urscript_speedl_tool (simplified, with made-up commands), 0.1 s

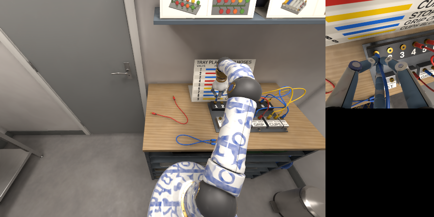R 375 627 634, 20 98 4, 77 -13 -63, 4, tips 0 -12 149, 8 4 148, -8 4 148. Base. Head 0 50. Camera 736, 0 77 64, 100 0 0

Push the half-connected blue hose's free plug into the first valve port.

speedl(in_tool([-0.009, 0.009, 0.019, 0.00, 0.00, 0.00]), a=5)
rq_move(255)
set_thumb([0.000, 0.000, 0.000])
set_index([0.000, 0.000, 0.000])
set_middle([0.000, 0.000, 0.000])
set_base([0.000, 0.000, 0.00])
set_head([0.00, 0.00])
